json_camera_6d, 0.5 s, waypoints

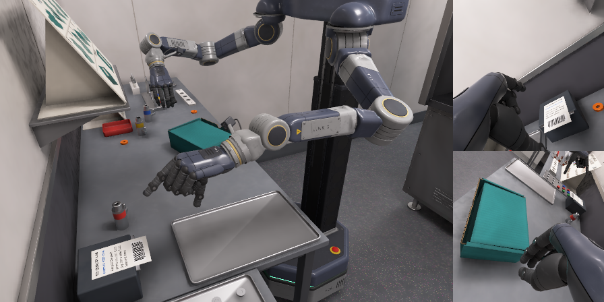R -217 -184 1175, 10 87 48, 34 42 -84, 4, tips 15 37 124, 21 56 126, 4 57 125, -12 57 122, -27 59 109. L -107 94 624, -50 84 23, 75 28 60, 72, tips 15 12 123, 15 -106 124, 6 -44 74, -10 -40 66, -21 -39 60. Base. Camera 570, -4 -87 -50
{"right": {"position": [-0.217, -0.184, 1.175], "rotation": [0.936, -0.247, 0.249, 0.336, 0.420, -0.843], "gripper": 0.004, "thumb": [0.015, 0.037, 0.124], "index": [0.021, 0.056, 0.126], "middle": [0.004, 0.057, 0.125], "ring": [-0.012, 0.057, 0.122], "little": [-0.027, 0.059, 0.109]}, "left": {"position": [-0.107, 0.094, 0.624], "rotation": [-0.438, -0.472, 0.766, 0.748, 0.281, 0.601], "gripper": 0.072, "thumb": [0.015, 0.012, 0.123], "index": [0.015, -0.106, 0.124], "middle": [0.006, -0.044, 0.074], "ring": [-0.010, -0.040, 0.066], "little": [-0.021, -0.039, 0.060]}, "base": [0.000, 0.000, 0.000]}

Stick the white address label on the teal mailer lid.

{"right": {"position": [-0.217, -0.187, 1.181], "rotation": [0.936, -0.247, 0.250, 0.335, 0.416, -0.845], "gripper": 0.004, "thumb": [0.015, 0.037, 0.124], "index": [0.021, 0.057, 0.126], "middle": [0.004, 0.056, 0.125], "ring": [-0.012, 0.058, 0.122], "little": [-0.027, 0.060, 0.109]}, "left": {"position": [-0.107, 0.087, 0.627], "rotation": [-0.438, -0.469, 0.767, 0.748, 0.283, 0.600], "gripper": 0.072, "thumb": [0.015, 0.013, 0.123], "index": [0.015, -0.105, 0.124], "middle": [0.006, -0.044, 0.074], "ring": [-0.010, -0.040, 0.066], "little": [-0.021, -0.040, 0.060]}, "base": [0.012, 0.016, -0.021]}
